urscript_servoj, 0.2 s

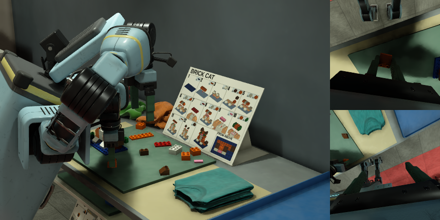R joints 27 125 47 120 -40 101 -129, 317 -294 1139, 0 0 -100, 0 -100 0, 110. L joints 124 16 -90 129 -88 89 -85, 314 19 863, 0 0 -100, 30 96 0, 31. Torso joints 331. Base. Camera -165 -1648 1613, 36 88 -31, 92 -38 -1
servoj([0.4774, 2.1747, 0.8118, 2.0884, -0.6913, 1.7576, -2.2490]) # right
rq_move(0) # right
servoj([2.1684, 0.2786, -1.5724, 2.2452, -1.5373, 1.5526, -1.4751]) # left
rq_move(183) # left
set_torso([0.331])
set_base([0.000, 0.000, 0.0000])

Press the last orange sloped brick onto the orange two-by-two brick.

servoj([2.2276, 0.3892, -1.5332, 2.2927, -1.4553, 1.5646, -1.2223]) # left
rq_move(255) # left
set_base([0.000, 0.000, 0.0001])
